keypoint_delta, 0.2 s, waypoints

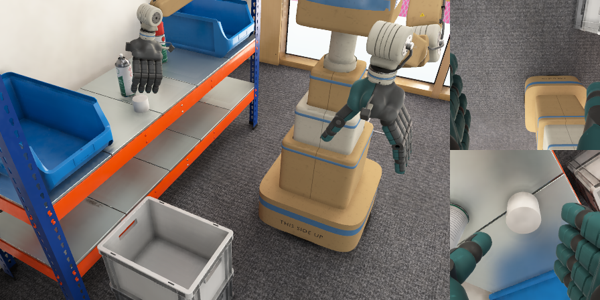R -356 786 1480, -23 96 -14, 40 -4 -92, 87, tips 0 -58 180, 43 55 184, 14 55 184, -14 55 184, -43 55 184. L 332 613 806, 0 100 0, -87 0 49, 156, tips 0 97 180, 43 -93 183, 14 -93 183, -14 -93 183, -43 -93 183. Camera 1539, -1 61 79, 100 2 0

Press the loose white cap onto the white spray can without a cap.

R494526496503501495497501504t500507500i500497500m500497500r500497500l500497500 L500500500500500500500500500
